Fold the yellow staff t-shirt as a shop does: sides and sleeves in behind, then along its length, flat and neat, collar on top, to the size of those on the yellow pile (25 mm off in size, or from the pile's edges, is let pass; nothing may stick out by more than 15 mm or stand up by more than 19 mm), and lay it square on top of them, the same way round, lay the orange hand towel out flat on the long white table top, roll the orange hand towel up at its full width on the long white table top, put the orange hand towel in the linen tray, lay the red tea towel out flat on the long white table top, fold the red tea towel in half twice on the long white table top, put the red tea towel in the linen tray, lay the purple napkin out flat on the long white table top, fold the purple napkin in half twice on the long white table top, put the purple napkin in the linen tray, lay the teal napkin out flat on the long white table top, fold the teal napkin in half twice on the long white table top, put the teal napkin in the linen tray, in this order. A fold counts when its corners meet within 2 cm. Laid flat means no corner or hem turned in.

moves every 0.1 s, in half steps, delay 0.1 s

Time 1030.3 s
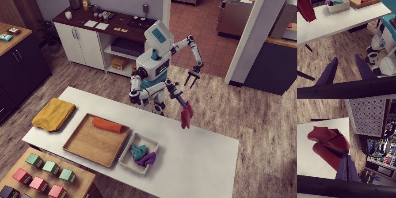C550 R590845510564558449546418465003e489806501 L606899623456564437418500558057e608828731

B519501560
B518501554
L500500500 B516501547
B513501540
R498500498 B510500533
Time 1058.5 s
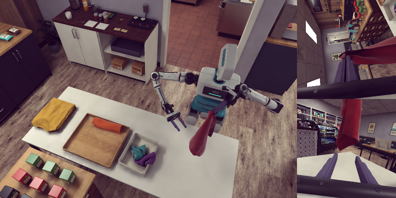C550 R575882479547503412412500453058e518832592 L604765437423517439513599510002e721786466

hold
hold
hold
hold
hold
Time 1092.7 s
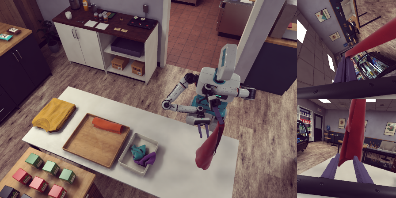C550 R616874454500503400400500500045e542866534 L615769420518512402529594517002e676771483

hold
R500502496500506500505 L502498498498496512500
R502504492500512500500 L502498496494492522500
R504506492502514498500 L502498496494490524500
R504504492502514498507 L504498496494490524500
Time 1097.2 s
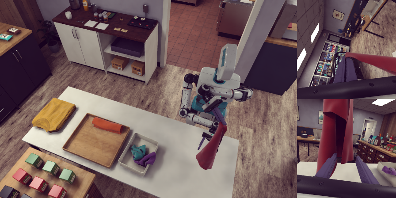C550 R606874422445505417417500555062e583882523 L616767417534517408453588498002e665777485

R490500486
hold
R500502500
hold
hold
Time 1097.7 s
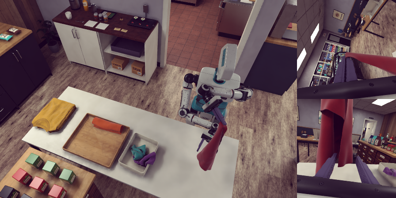C550 R604875420445505417417500555062e582880522 L616767417534517408453588498002e665777485

hold
hold
hold
hold
hold
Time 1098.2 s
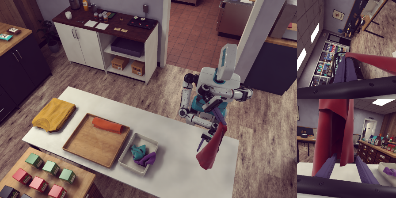C550 R604875420445505417417500555062e582880522 L616767417534517408453588498002e665777485

hold
hold
hold
hold
hold
hold
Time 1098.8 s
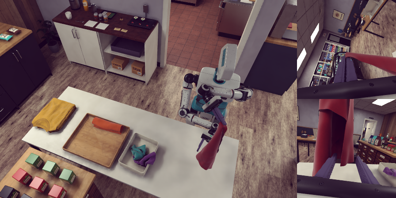C550 R604875420445505417417500555062e582880522 L616767417534517408453588498002e665777485

hold
hold
hold
hold
R498498502500500500493
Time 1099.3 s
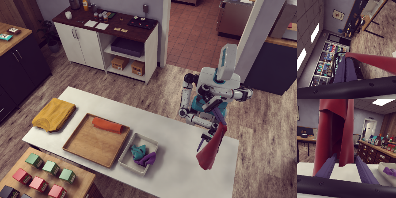C550 R604875420445505417417500555062e582880522 L616767417534517408453588498002e665777485

R498498502500500500486
R496500504
R498500504500500500492
R498500504
R498500504500500500493
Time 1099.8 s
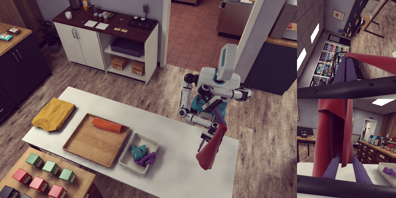C550 R604874421445505417417500555041e581881523 L616767417534517408453588498002e665777485

hold
R498500502
R498500502500502500493
hold
R500500500500500500500
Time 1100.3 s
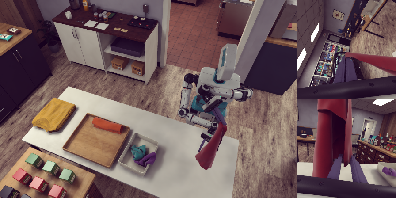C550 R603874422444505417417500556027e581881523 L616767417534517408453588498002e665777485

hold
R500500502500500500493
hold
hold
hold
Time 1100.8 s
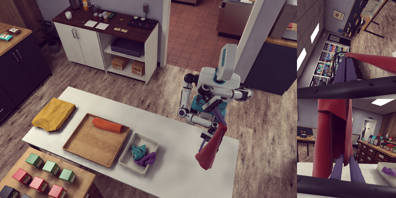C550 R603874422444505417417500556020e581881523 L616767417534517408453588498002e665777485

R500500500500500500494
hold
hold
hold
hold
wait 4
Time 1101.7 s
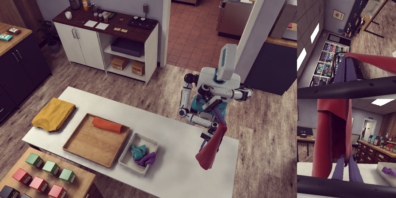C550 R603874422444505417417500556014e581881523 L616767417534517408453588498002e665777485

hold
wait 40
R500500500500500500494
hold
R500500502
hold
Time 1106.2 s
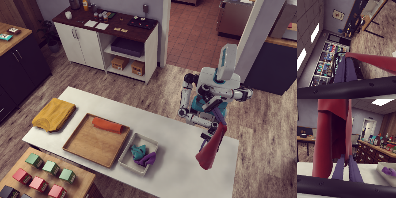C550 R603874422444505417417500556005e581881523 L616767417534517408453588498002e665777485

R500502500500500500503
hold
R500500500500500500495
hold
hold
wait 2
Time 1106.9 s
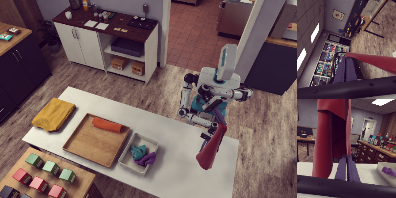C550 R603874422444505417417500556002e581881523 L616767417534517408453588498002e665777485

hold
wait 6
R496500502490494504500 L502508496502502500500
R490498502480490510500 L506516492502506498500
R488500502476488512500 L506518490502508496500
R492498502476488510500 L506518490504506496500
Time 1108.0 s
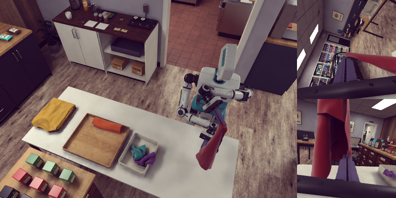C550 R602874422448494415414501552002e575882526 L617769415532517407454589500002e669777482

R492498502476488510500 L506518492504506498500
R490500504478486512500 L506518492502506498500e526496488
R490500504480484514500 L506518492502506496500
R490498502484484514500 L506516492504506496500
R490498502484484514500e462486505 L504516492504508496500
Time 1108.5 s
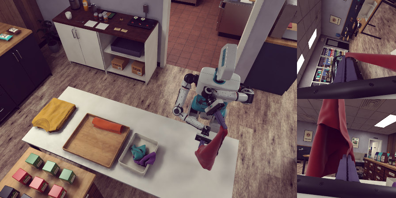C550 R599874423462471412408500540002e566882530 L619774413527518405457590505002e675777478

R490500502484484514500 L506516490502508496500
R490500502486484514500 L506518490502506498500
R490498502486484514500 L506518490504506498500
R490498504488480518500 L508520490504508496500
R486498504490476522500 L508524488504510494500
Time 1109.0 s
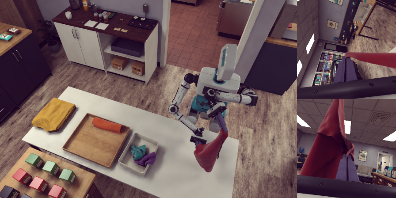C550 R597874424481455413404491525002e556878532 L620779411521520404461591511002e681778474

R484498502490476524500 L508526486504510494500
R486498504492476526500 L508526486504510494500
R486498504496476528500 L510526486504510494500
R486498504502478528500 L510526486504510494500
R486498504504480528500e450448507 L508526486506510496500
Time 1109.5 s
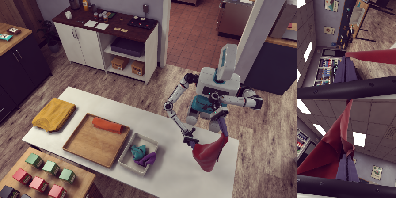C550 R593873425513449415405469505002e542868535 L623786407513522403468593517002e690781469

R486498504506480528500 L508528486506510496500
R484498502510482528500 L508526486504510494500
R486498504512486528500 L508526488504512494500
R486498504514488528500 L508526488504512494500
R486498504516490528500 L510526486504510494500
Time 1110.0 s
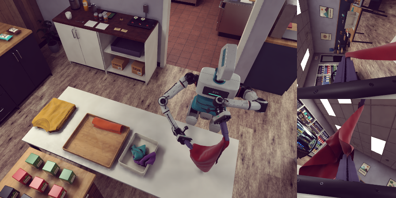C550 R589873426538464415417446486002e530853539 L625793403504526403475594524002e698785465

R484498504518494530500 L510526484504510496500e528506494
R484500504522496528500 L508526486504510496500
R486498504522498528500 L508526488504510494500
R488498504520500526500e478450522 L508526488504510494500
R492500502512500516500 L504516492
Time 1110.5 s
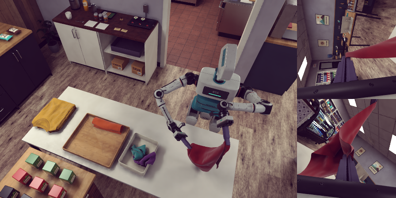C550 R585873428547493412435430471002e522839546 L627801399496529404482594529002e705788463

R496500500504500506500
hold
hold
hold
R502500500
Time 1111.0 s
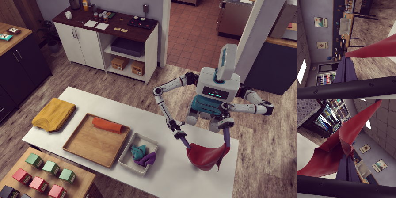C550 R584873428547498412438428468002e522838547 L628802399495530405483594530002e706788463

hold
L502498500
hold
hold
hold
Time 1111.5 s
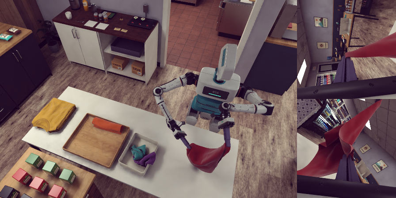C550 R584873428547498412438428468002e522838547 L628802399495530405483594530002e706788463

hold
hold
hold
hold
hold
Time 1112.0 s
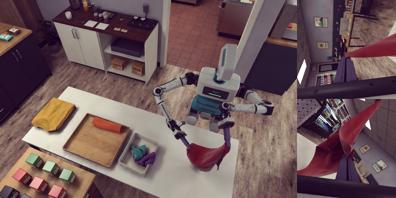C550 R584873428547498412438428468002e522838547 L628802399495530405483594530002e706788463

hold
hold
hold
hold
hold
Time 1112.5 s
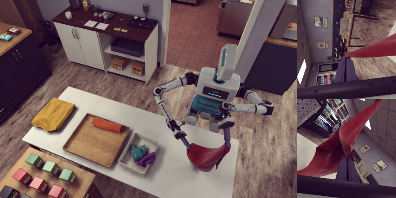C550 R584873428547498412438428468002e522838547 L628802399495530405483594530002e706788463

hold
hold
hold
hold
hold
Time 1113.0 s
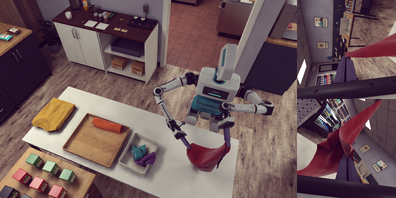C550 R584873428547498412438428468002e522838547 L628802399495530405483594530002e706788463

hold
hold
hold
hold
hold
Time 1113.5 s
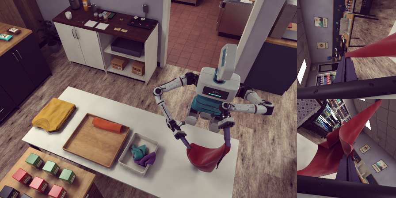C550 R584873428547498412438428468002e522838547 L628802399495530405483594530002e706788463

hold
hold
hold
hold
hold
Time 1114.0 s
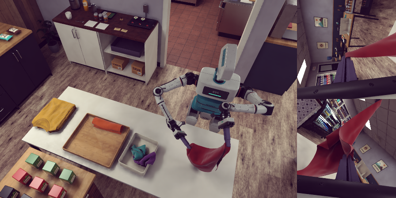C550 R584873428547498412438428468002e522838547 L628802399495530405483594530002e706788463

hold
hold
hold
hold
hold
hold
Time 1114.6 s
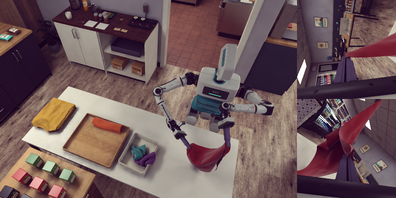C550 R584873428547498412438428468002e522838547 L628802399495530405483594530002e706788463

hold
hold
hold
hold
hold
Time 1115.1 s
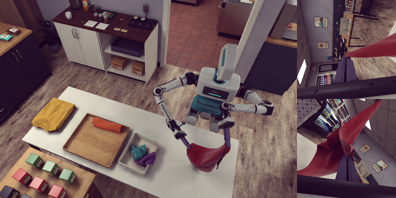C550 R584873428547498412438428468002e522838547 L628802399495530405483594530002e706788463

hold
hold
hold
hold
hold
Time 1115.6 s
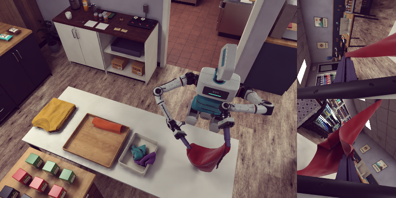C550 R584873428547498412438428468002e522838547 L628802399495530405483594530002e706788463

hold
hold
hold
hold
hold
hold
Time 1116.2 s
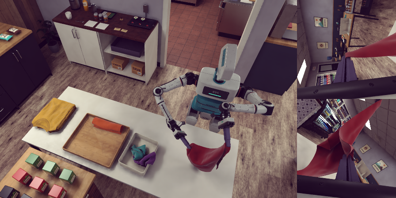C550 R584873428547498412438428468002e522838547 L628802399495530405483594530002e706788463

hold
hold
hold
hold
hold
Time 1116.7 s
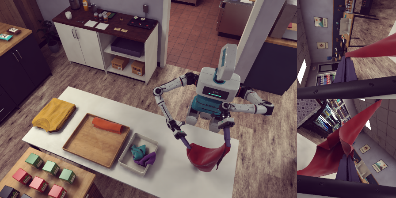C550 R584873428547498412438428468002e522838547 L628802399495530405483594530002e706788463

hold
hold
Re500514508
Re500522514
R500500500502498504500e498518512 L500504498500502498500
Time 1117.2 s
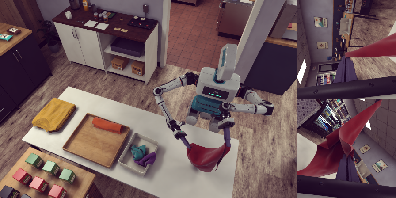C550 R584873428547498412438428468002e522840548 L628802399495530405483594530002e706787463

R502498494506498510500e498502506 L502512494502504498500
R504496490508496516500e498486498 L504518490502506498500
R506494488508496518500e498474490 L506520490502508496500
R502498488508496518500e498474490 L504524490504508496500
R496496488510498518500e498474494 L504522490504508496500
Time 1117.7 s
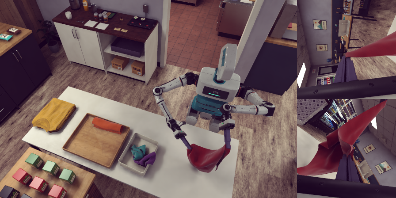C550 R585872426549509414448424462002e521837547 L629806397491531405487594532002e710790462

R490494488510500518500 L502520492502508496500
R490494488508500520500 L504520490502508496500
R488494488508502520500 L504522490504508496500
R482492488508504520500 L504522490504508496500
R474490488508506520500e500514506 L504520490502506496500
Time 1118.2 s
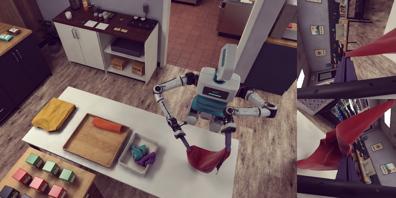C550 R582870422546525415462419455002e521833546 L630812394485535407493593536002e715793461

R472490488508506518500e500508502 L504520490502506496500
R470488489508508518500 L504522490502508496500
R466484489506510518500 L504522490502508496500
R462476489506512520500 L506518490504508496500
R458476491506512520500 L504520492504506496500
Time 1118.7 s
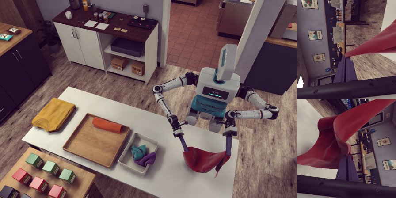C550 R573867419534539414473417452002e521832546 L631817391480537409500593538002e719797461

R458476493506512518500 L504520492502506498500
R452474493504514516500 L504520490502508496500
R450470495504516518500 L504520488502508496500
R448468497504518518500 L504522490504508496500
R448464497502518516500 L504522490504508496500
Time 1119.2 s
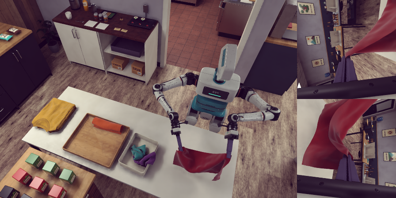C550 R560859418515547413481415450002e521827545 L632823388476540412506591540002e722800460

R444460501502520516500 L506520490502508496500e512502502
R440456505502522516500 L504520490502506496500
R442454505502522516500 L504520492502506496500
R442454507500522514500 L504522490504508496500
R442450511498524512500 L504522490504508496500
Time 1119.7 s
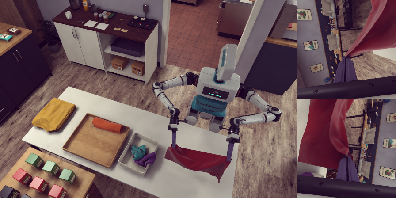C550 R545848419491550414484414452002e521821545 L633829385471543415512590542002e725801460

R440446515498524512500 L504520490502508496500
R440444519500524512500e502470502 L504520490502508496500
R450452517500522510500 L504516490502506498500
R476476508500512506500 L504508494
R494494502
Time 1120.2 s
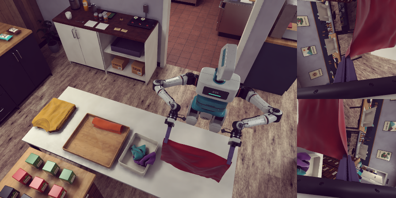C550 R530834423468547418483412456002e521816546 L634834383467546418517589543002e727804460

hold
L498500502
hold
hold
L498502500
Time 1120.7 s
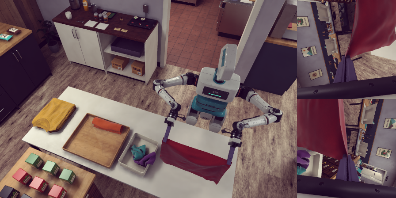C550 R530834423468547418483412456002e521816546 L634834383467546418517589543002e727804460

hold
hold
hold
hold
hold
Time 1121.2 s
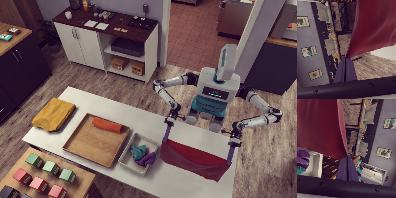C550 R530834423468547418483412456002e521816546 L634834383467546418517589543002e727804460

hold
hold
hold
hold
hold
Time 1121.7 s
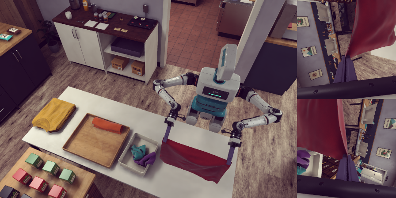C550 R530834423468547418483412456002e521816546 L634834383467546418517589543002e727804460

hold
hold
hold
hold
hold
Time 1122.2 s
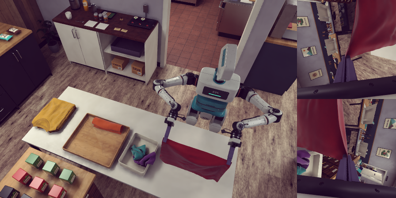C550 R530834423468547418483412456002e521816546 L634834383467546418517589543002e727804460

hold
hold
hold
hold
hold
R498514488 L502514488502500498500
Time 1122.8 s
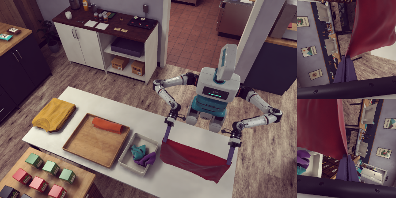C550 R530834423468547418483412456002e521816546 L634834383467546418517589543002e727804460

R494530478502500500500 L506530476504500498500
R492538472504500498500 L505536470504500498500
R494536480504500498500 L508536476504500498500
R506544512504500498500 L514544508504500498500
R515552542504500500500 L521550540504500500500
